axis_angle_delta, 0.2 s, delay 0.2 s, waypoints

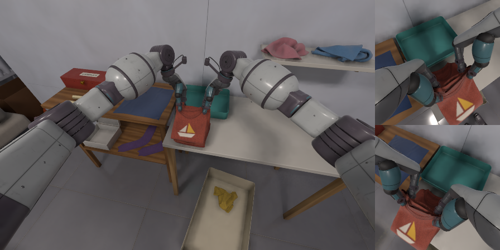R 812 -13 882, -61 29 -74, 79 10 -61, 2, tips 21 42 154, 30 64 155, 6 66 155. L 821 103 882, -65 -16 -74, -75 25 61, 0, tips 21 -41 154, 30 -62 155, 6 -62 154. Base. Head 6 46. Camera 219 8 1384, 69 7 -72, 11 -99 0

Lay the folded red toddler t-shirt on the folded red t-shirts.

right position: 1.0 -0.1 -1.8; rotation: -0.13 0.99 0.10 1.8; gripper: 0.0; thumb: 0.2 2.0 -0.6; index: -0.1 -1.4 -0.5; middle: 0.1 -0.6 -0.3
left position: 1.0 -0.1 -1.7; rotation: 0.09 1.00 0.02 1.4; gripper: 0.0; thumb: 0.2 -1.9 -0.6; index: -0.1 1.1 -0.5; middle: 0.0 0.4 -0.2
base: 0.0 0.0 0.0
